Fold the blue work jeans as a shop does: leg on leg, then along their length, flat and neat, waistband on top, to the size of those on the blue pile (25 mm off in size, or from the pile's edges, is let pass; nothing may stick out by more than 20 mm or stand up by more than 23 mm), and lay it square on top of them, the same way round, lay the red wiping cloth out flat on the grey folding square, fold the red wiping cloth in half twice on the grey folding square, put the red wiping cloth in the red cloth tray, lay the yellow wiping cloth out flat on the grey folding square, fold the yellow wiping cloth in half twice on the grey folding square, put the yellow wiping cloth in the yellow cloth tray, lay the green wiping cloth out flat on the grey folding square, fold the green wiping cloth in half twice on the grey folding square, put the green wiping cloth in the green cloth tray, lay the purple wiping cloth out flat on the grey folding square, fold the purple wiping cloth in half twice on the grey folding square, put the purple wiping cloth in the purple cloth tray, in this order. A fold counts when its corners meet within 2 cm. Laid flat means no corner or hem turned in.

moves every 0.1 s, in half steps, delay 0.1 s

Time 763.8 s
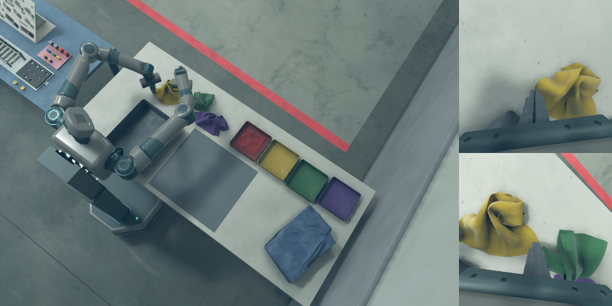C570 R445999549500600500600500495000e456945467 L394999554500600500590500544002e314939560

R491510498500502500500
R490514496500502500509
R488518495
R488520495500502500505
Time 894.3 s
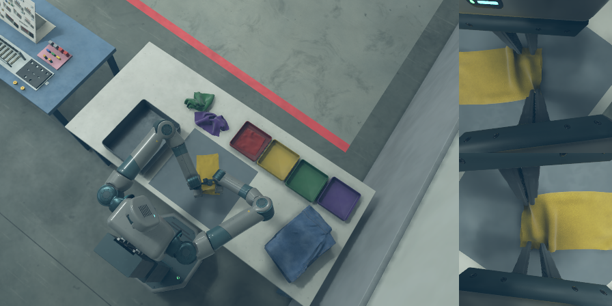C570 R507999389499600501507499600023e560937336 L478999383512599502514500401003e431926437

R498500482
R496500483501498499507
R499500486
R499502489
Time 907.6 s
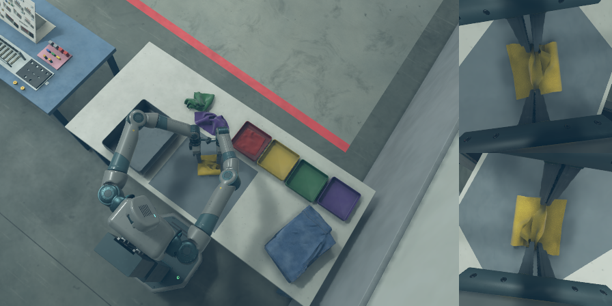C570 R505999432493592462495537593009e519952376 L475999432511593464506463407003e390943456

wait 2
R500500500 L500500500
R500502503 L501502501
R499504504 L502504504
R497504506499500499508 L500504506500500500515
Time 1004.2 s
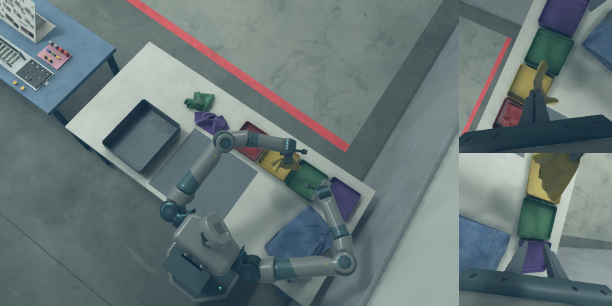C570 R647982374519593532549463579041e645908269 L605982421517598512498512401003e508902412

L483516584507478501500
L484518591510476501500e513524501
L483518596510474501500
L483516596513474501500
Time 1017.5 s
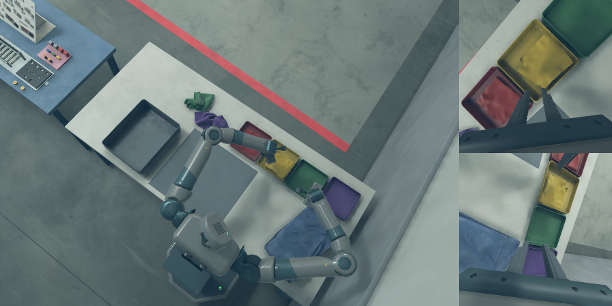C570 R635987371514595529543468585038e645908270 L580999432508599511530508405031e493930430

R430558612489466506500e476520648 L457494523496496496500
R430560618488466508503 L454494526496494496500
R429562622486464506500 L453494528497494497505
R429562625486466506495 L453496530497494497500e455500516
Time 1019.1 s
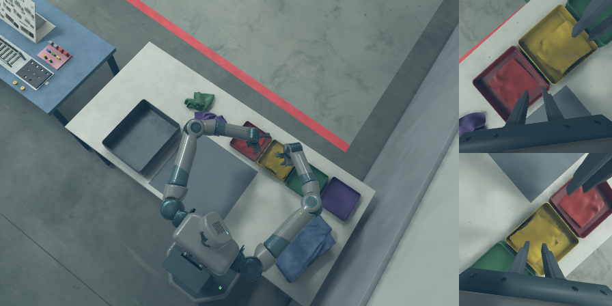C570 R604999427492599508493491599032e620930339 L561999446513599506538500407035e470930438

L499498499
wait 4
R503498497 L501498496
hold
hold
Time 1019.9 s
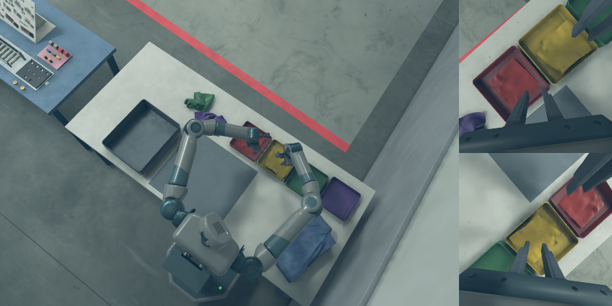C570 R604999427492599508493491599032e620930339 L561999446513599506538500407035e470930438

hold
hold
B501500500
B507500500
R500498497 L500498497 B517500501
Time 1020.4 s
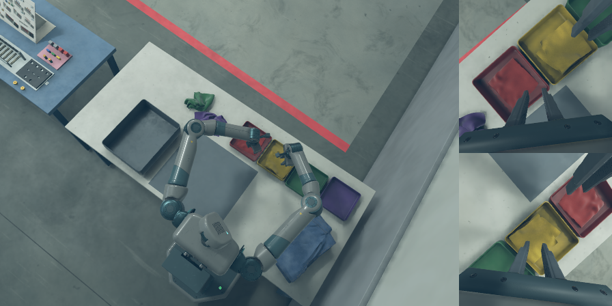C570 R605999427492599508493491599032e621930339 L561999446513599506538500407035e470930438

B527500501
B529500501
B524500500
B512500500
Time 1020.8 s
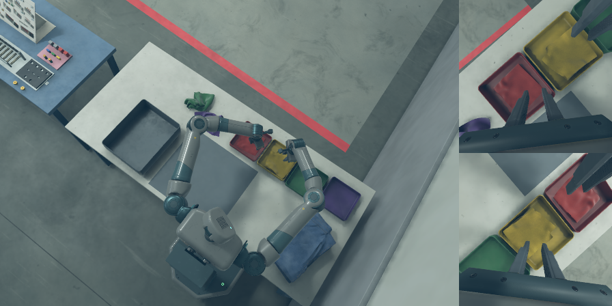C570 R610999435492599508493491599032e626931347 L567999454513599506538500408035e476930445

hold
hold
hold
hold
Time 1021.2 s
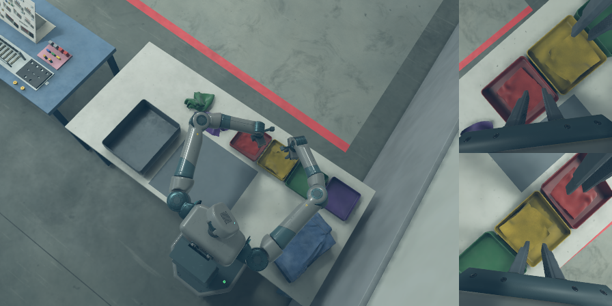C570 R611999437492599509493491599032e628930348 L568999455513599506538500408035e477929448

hold
hold
hold
hold
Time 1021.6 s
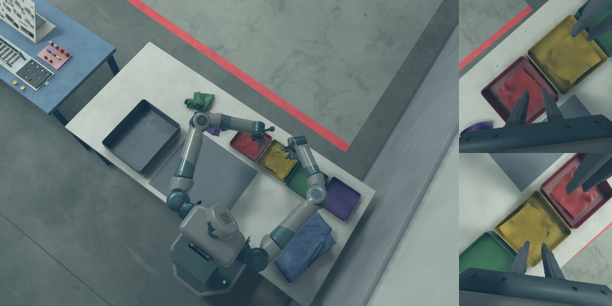C570 R612999438492599508493491599032e628931349 L568999456512599505538500408035e477930448

hold
hold
hold
hold
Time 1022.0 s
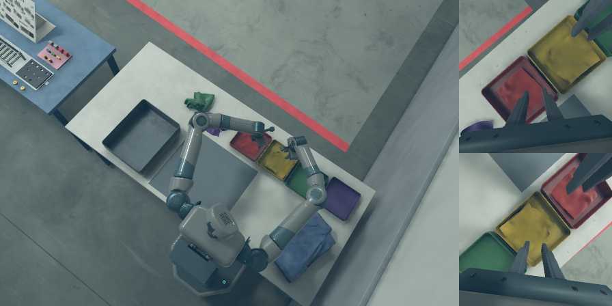C570 R611999437492599508493491599032e628930349 L568999456513599506538500408035e477930448

hold
R496504502500498500500
R492510506499496499500
R485524513496494499500
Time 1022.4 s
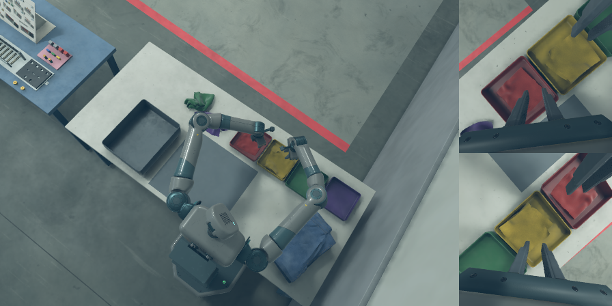C570 R611999438492599508492491599032e628930349 L568999456513599506538500408035e477930448

R477534522494492497500
R473544530493490496500
R469550534491488495500
R470550535493488493500
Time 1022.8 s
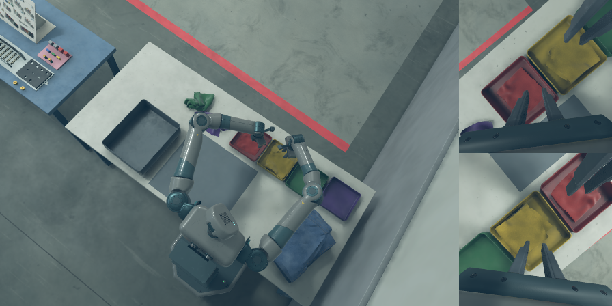C570 R609999441493600505489494599032e623935354 L568999456513599506538500408035e477930448

R473550532494488495500
R479540526496490496500
R484530518496492496500
R491516510
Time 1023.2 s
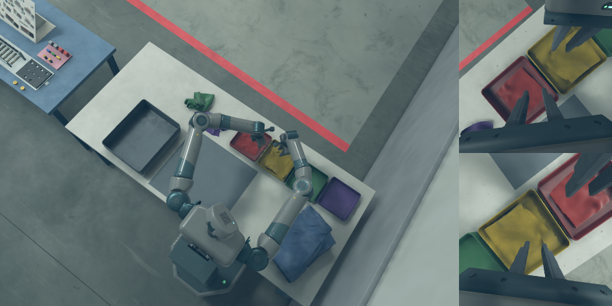C570 R605999446495600500482499598032e613942362 L568999456513599506538500408035e477930448

hold
hold
hold
hold
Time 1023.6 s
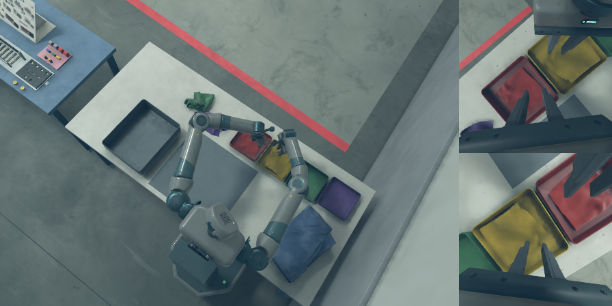C570 R603999448496600499480500598032e609945365 L568999456513599506538500408035e477930448

R500502497
R500508497
R500518500501500499500
R500526503
R500532503501500496500e475526515
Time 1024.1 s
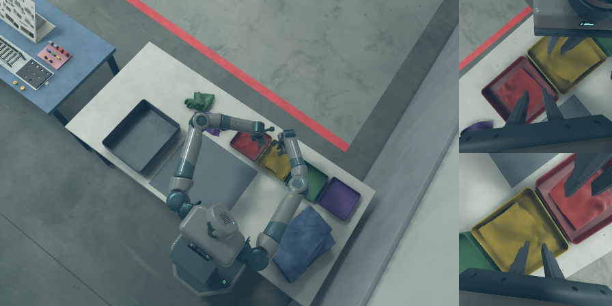C570 R603999448497600499480500598032e609946365 L568999456513599506538500408035e477930448

R502534504
R500534506501500496500
R500530506501500496503
R500524503
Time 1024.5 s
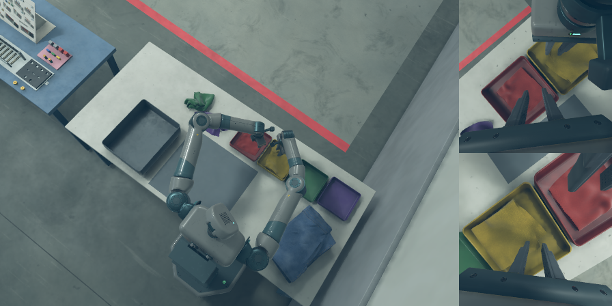C570 R604999450498600499480500598032e606949367 L568999456513599506538500408035e477930448

R501516499501500499491
R501508496
R500502494500500500493
R500500492
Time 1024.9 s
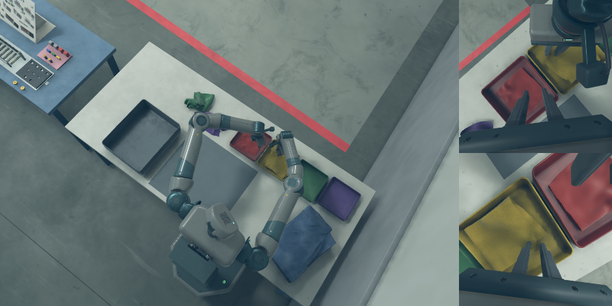C570 R604999450499600500480500598025e604951367 L568999456513599506538500408035e477930448

R501498490500500500494
R501498490
R502498489501500499496
hold
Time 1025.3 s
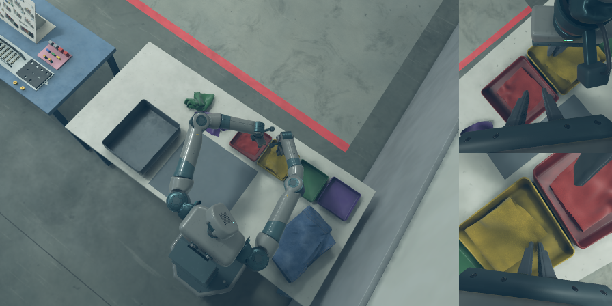C570 R604999450499600499480500598012e605951367 L568999456513599506538500408035e477930448

R501498490
hold
R500496494
hold
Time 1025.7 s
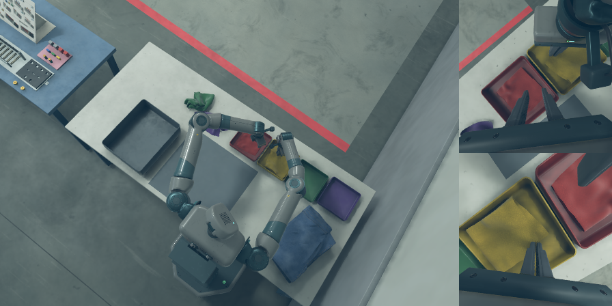C570 R604999449500600500480500598005e607951366 L568999456513599506538500408035e477930448

R498496496500500500495
hold
hold
hold
hold
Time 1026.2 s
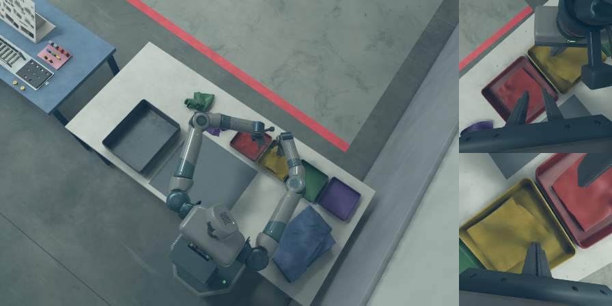C570 R604999449500600500480500598002e607950366 L568999456513599506538500408035e477930448

R501492493502500504500 L500498497500500500503
R502486491503500506500
R504476487505500510500 L501500499500500500496
R505468483505500513500 L503500497500500500495
R506462478508498515500e547480470 L503502497
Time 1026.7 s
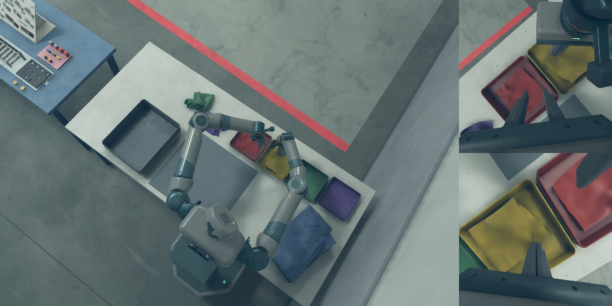C570 R604999448498600501480499598002e609949365 L568999456513599505538500408036e477930448

R507458477509498519500 L503502497
R507456474511498521500 L504504498
R507460471512498522500 L507504498
R508464467514498523500 L518510495500500503500
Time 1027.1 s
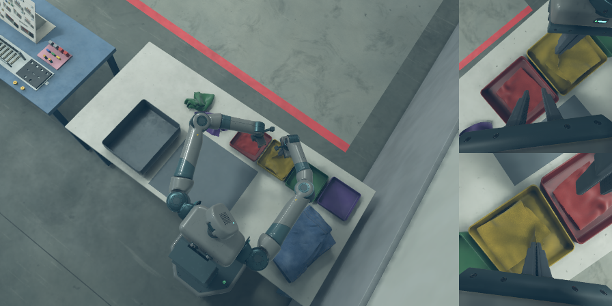C570 R605999445489599505480493598002e618945359 L568999456513599505538500408033e478930448

R510466463518496525500 L529516492
R511468458523494529500 L546522488497500506500
R512468454527492530500e583516406 L562528486497500506500
R515468451528492531500 L573530483498500509500
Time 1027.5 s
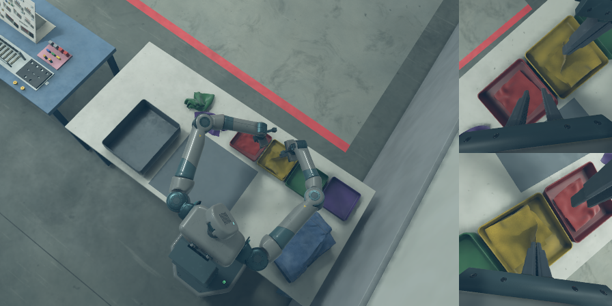C570 R607999440477596513479482596002e630945348 L572999455511599505538500408033e482932447

R513470450528492531500 L577534481498500509500
R513472453527494530500 L576534480498500509500
R511474458524494527500 L570532483498500509500
R507478469521496522500 L556524486
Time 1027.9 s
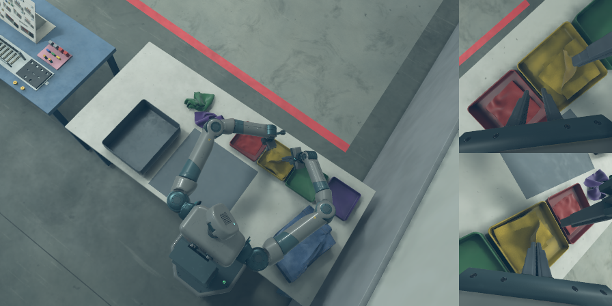C570 R609999433461588526480464591002e642948331 L584999453506600503538500408033e497938442

R503484476515496516500 L541518488499500504500
L522508493
L510504495
hold
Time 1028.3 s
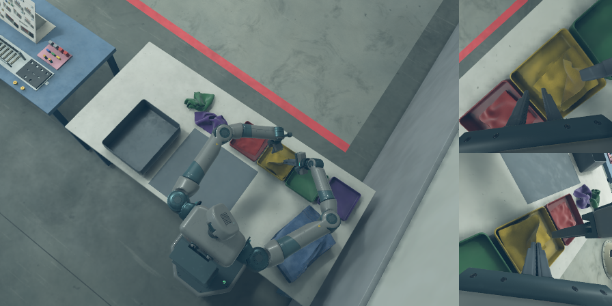C570 R610999429452581533482454587002e647953322 L592999451503600502538500408033e508942437

hold
R499498499
hold
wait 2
R496498499
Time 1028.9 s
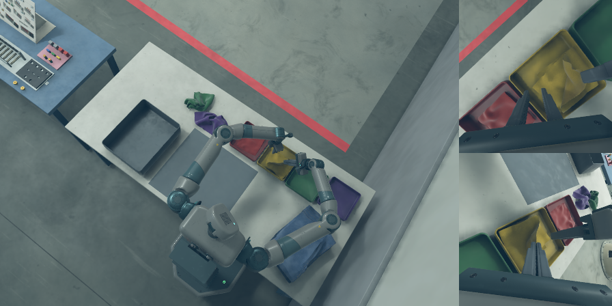C570 R610999428451581533482453587002e647953321 L592999451503600502538500408033e508942436

R494498500 L496498502
hold
hold
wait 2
L499504499
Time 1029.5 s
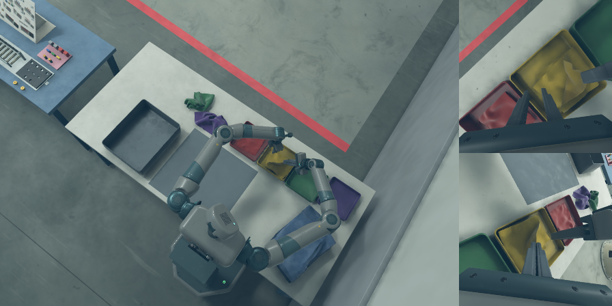C570 R610999428451581533482454587002e647953322 L592999451503600502538500408033e508942437

L499512499499500501500e517510491
L501524499
L504534498499500504500
L506540500
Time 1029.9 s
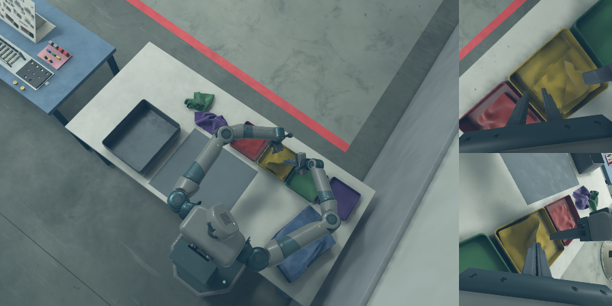C570 R610999428451581533482454587002e647953322 L593999451502600501538500408033e509943436

L506542500499500504500
L503538500
L500534500
L499524499
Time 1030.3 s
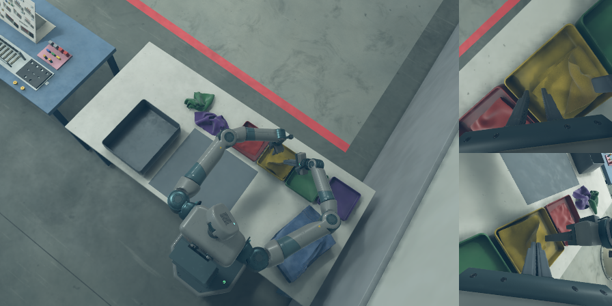C570 R610999428451581533482454587002e647953322 L594999451500600500538500407033e513948433

L497520497500500500503
L497512497
L497506497500500500490
hold
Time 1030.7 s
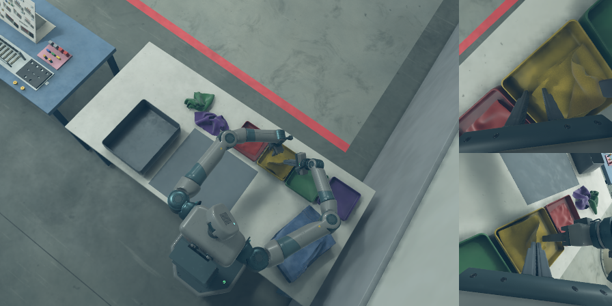C570 R610999428451581533482454587002e647953322 L594999451500600500538500408036e514951433

L498500496500500500494
L498498493
L500498492500500500494
L500498492
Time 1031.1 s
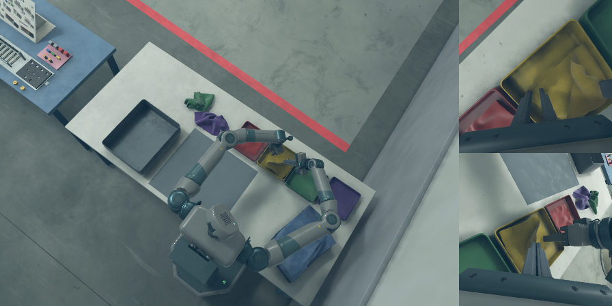C570 R610999428451581533482454587002e647953322 L594999451500600500538500408015e514951432

L501498493500500500495
L501496493
L500496494500500500497
L498496493
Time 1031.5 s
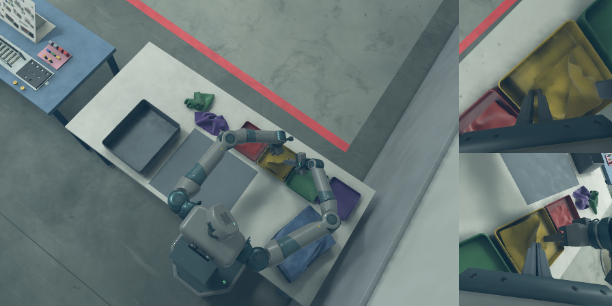C570 R610999428451581533482454587002e647953322 L595999450500600500538500408005e515951432

L498496493501500499495
L498496493
hold
L498496496
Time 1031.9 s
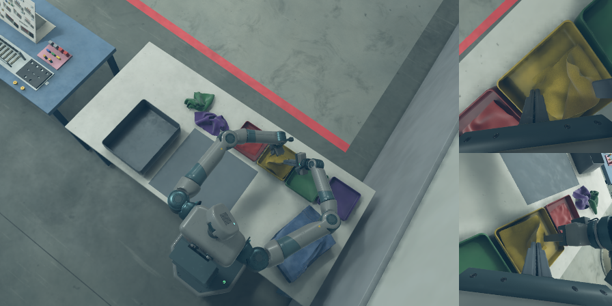C570 R610999428451581533482454587002e647953322 L595999449500600500538500407002e514951432

hold
hold
L497498497
hold
hold
L497498497
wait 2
R499496499 L496492496
L494482497
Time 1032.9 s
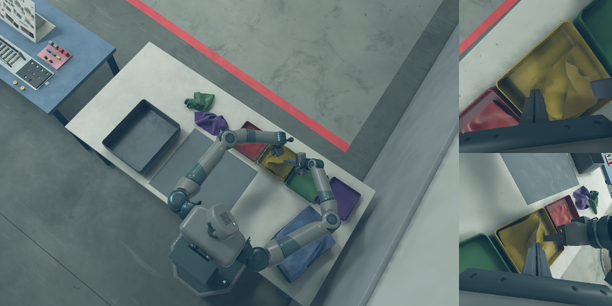C570 R610999428451581533482454587002e647953322 L595999448500600501538500408002e514951432

R500492497 L491468498501500496500
R501490496 L490456496503500494500e482466514
R503488494 L488448495504500493500
R504488493 L488444492502500491500
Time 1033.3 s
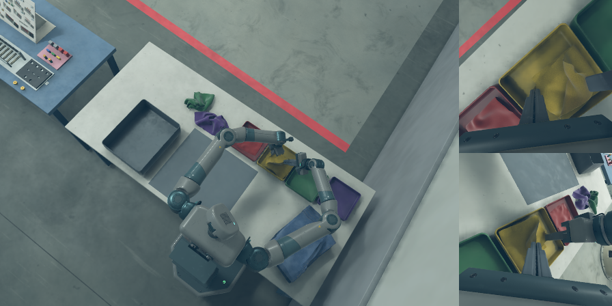C570 R610999428451581533482454587002e647953321 L594999448502600501538501408002e512948434

R505486491 L490442491501500490500
R507482490 L491442489499500489500
R508476488 L491440486501500487500
R509470487497500500500e503482497 L491440483501500484500
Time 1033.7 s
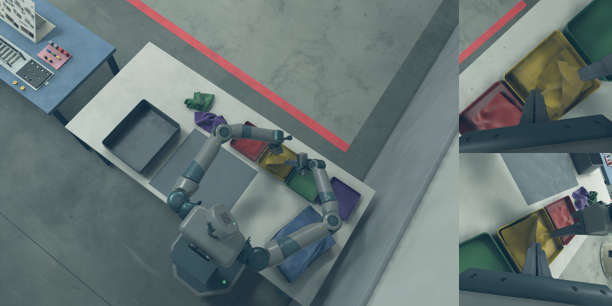C570 R612999427451581533482454587002e648952320 L593999447507600502538500408002e507941437

R509466487 L491438481501500482500e450464522
R508464485 L491438481499498480500
R506464487497500500500 L491440481499500480500
R506468487496500499500 L493448480499500483500
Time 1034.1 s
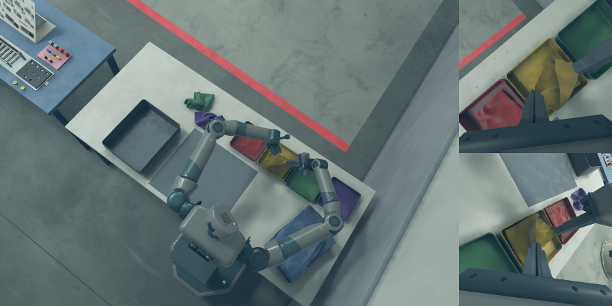C570 R613999425451581532482455587002e649948319 L592999444517599503538496408002e499934441

R507474490 L492458485499500486500
R504480493 L494470489501500490500
R503486494 L495480493
L497488494
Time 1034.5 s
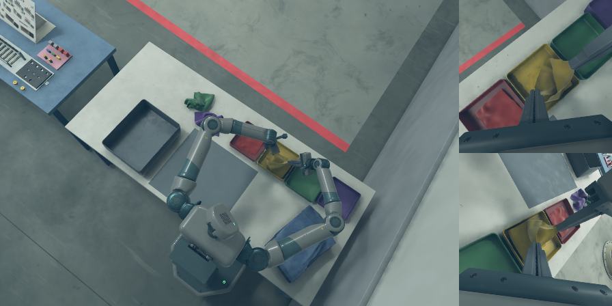C570 R615999424452582531482456588002e649946318 L591999442524597503538494408002e492931444

hold
hold
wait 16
R497492497500502497500 L497494500499496499500
R500486497501504493500 L493486502497494497500
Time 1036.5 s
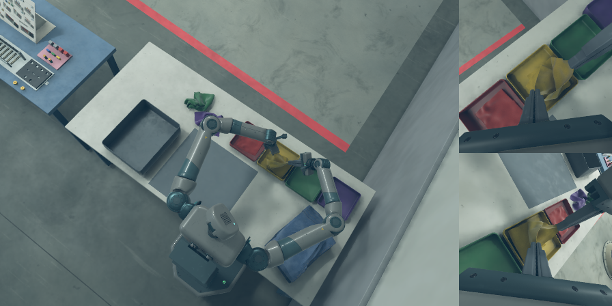C570 R615999423452582531482456588002e650945317 L591999442524597504538494408002e491930444

R501476496501508487500 L489474503494488495500
R501466493501510482500 L483462504493482493500e473484505
R504456490500514476500 L482450502491476489500
R507446490500516473500 L479442502488470489500
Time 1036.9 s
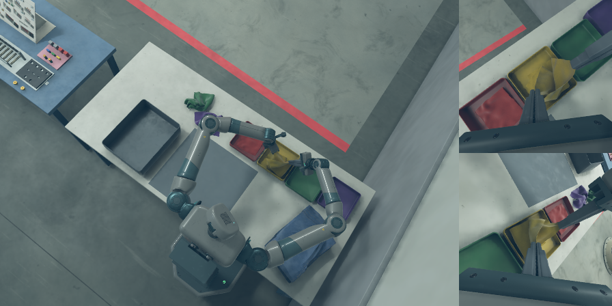C570 R615999423457584532483457589002e650941316 L590999442526596503543491410002e488929445

R509440487500518470500e495420493 L478434504487466488500
R509438487499520469500 L478430504485464487500
R511438485500518470500 L476430505485464487500
R511440485499516475500 L476432505485464487500
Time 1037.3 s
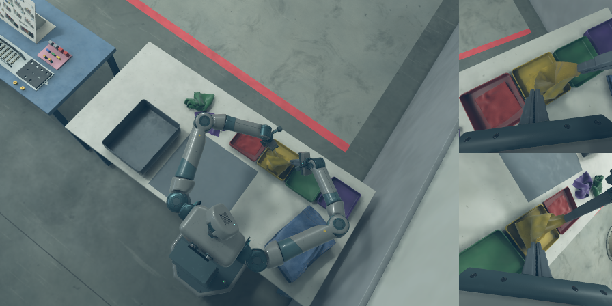C570 R617999421473590536485460590002e650930314 L587999443532595502556483419002e481924446

R509442484501516482500 L476436505487464488500
R509444484502514489500 L478442504488464489500e460472502
R511446483503514494500 L478444504488462492500
R512448481504514498500 L475448504488460492500
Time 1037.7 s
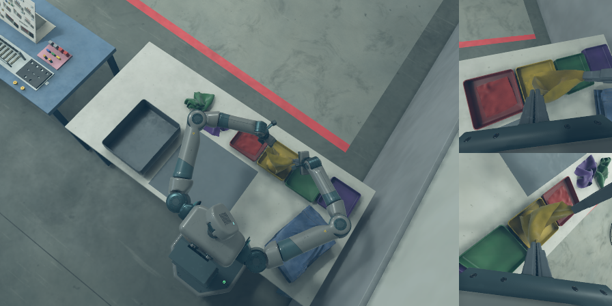C570 R618992419487592537488461591002e649920312 L584993444538592502569473433002e473920447

R512448478504514498500 L475448504487458494500
R512448478504512498500e500474473 L472448504488458495500
R512448478504512498500 L472446504488458495500e473468494
R510448480503510500500 L472446504488458495500
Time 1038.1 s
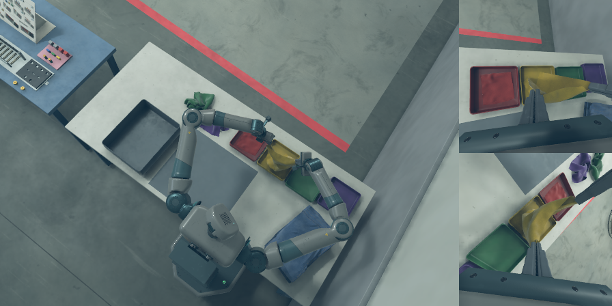C570 R621984416491591540494459591002e650916307 L580985445541591505581466452002e467915447

R508450480503510500500 L472446504488460495500
R503450481504510501500 L472450504488460495500
R499452483504510501500 L473450503490462493500
R495450485506510500500 L473450500490464493500
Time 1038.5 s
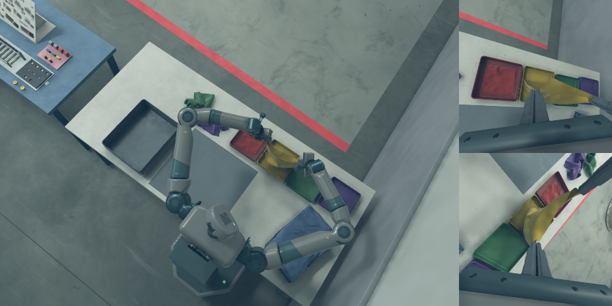C570 R622977413493590542499458591002e650911303 L576977446542590508588462473002e462910446

R492448485504512498500 L473448497490464493500
R489446485504512498500 L471448496488464492500e474470490
R488444486504512501500 L471448496488464492500
R488446486504512501500 L471448496490466493500
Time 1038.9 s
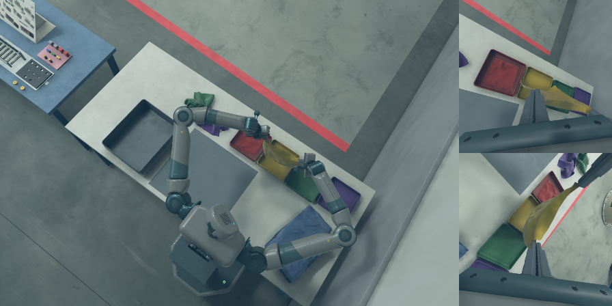C570 R622969411496589545505455589002e649908299 L572969446543589511590457493002e458905444

R489448485504510501500e492472488 L474452496490468493500
R489456485503510500500 L480456495493472493500
R492464488503508500500 L486466495494478495500
R492476490 L488474495496484496500
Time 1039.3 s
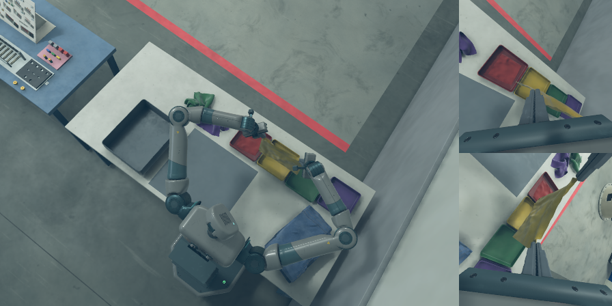C570 R620961409499588547510453588002e648903297 L568962446544588514588454511002e453901443

R495484493
hold
hold
hold
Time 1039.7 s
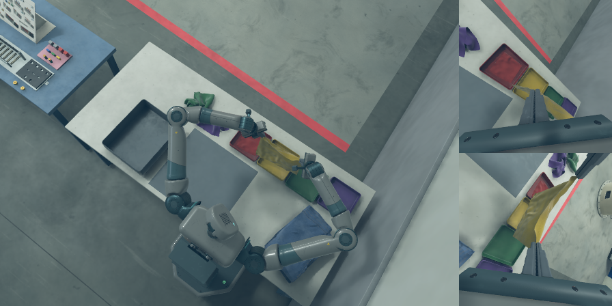C570 R619958408500588548512453587002e648902296 L567959445545588516586453518002e452899442

hold
hold
hold
hold
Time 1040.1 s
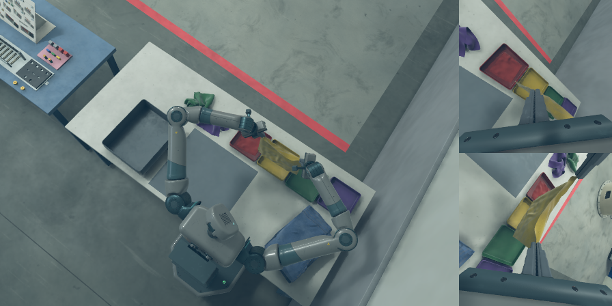C570 R619958408500588548512453587002e648902296 L567959445545588516586453518002e452899442

hold
hold
hold
hold
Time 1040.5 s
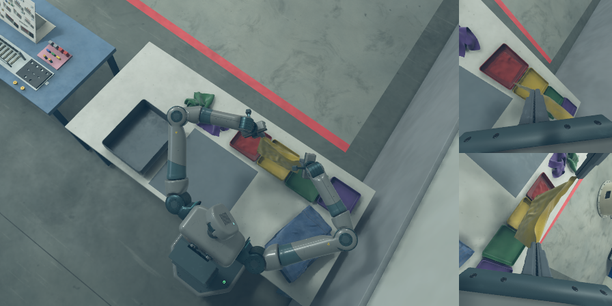C570 R619958408500588548512453587002e648902296 L567959445545588516586453518002e452899442

hold
B499501500
B495506500
B489514500
